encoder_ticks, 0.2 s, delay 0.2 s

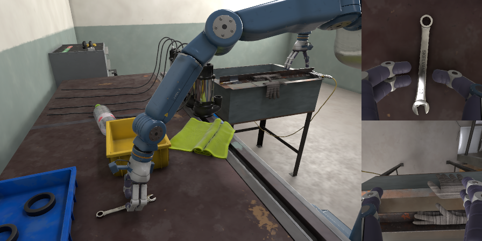R joints 117 0 66 0 -50 -90, 659 -225 219, 0 0 -100, 0 100 0, 126, tips 0 -75 146, 12 74 147, -12 74 147. L joints 65 76 50 44 -21 77, 78 838 17, -8 33 -94, 99 15 -4, 31, tips 0 24 129, 12 -23 130, -12 -23 130. Torso joints 801. Camera -442 830 511, 87 -26 -42, -29 -96 -2
3377,2048,2797,2048,1478,1024,126,0,-75,146,12,74,147,-12,74,147,2789,2918,2618,2550,1811,2927,31,0,24,129,12,-23,130,-12,-23,130,801

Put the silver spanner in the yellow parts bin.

3377,2047,2794,2048,1475,1025,126,0,-75,146,12,74,147,-12,74,147,2794,2920,2618,2540,1812,2934,31,0,24,129,12,-24,131,-12,-24,131,796
